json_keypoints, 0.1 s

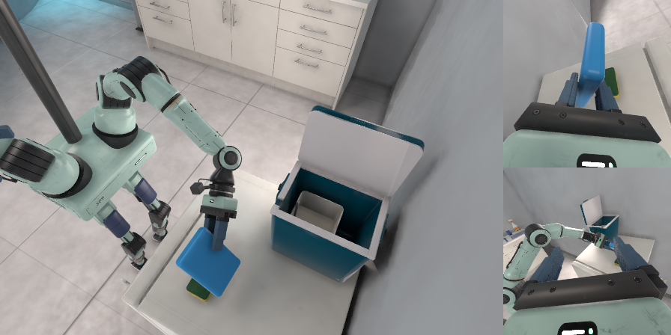R 194 -252 446, 76 64 -13, 64 -77 -6, 94. L 549 -123 152, 26 -83 -49, -79 10 -60, 34. Camera 761 -360 877, -26 55 -79, 89 45 3
{"right": {"points": [102.8, -328.8, 461.2, 157.3, -208.2, 449.1, 230.1, -295.7, 442.4]}, "left": {"points": [518.0, -23.1, 210.2, 527.8, -120.4, 135.6, 570.7, -125.8, 168.0]}}

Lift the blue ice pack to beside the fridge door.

{"right": {"points": [102.5, -328.7, 461.2, 157.1, -208.2, 449.1, 229.8, -295.7, 442.4]}, "left": {"points": [504.9, -12.2, 229.0, 503.5, -112.6, 159.8, 544.3, -114.9, 176.3]}}
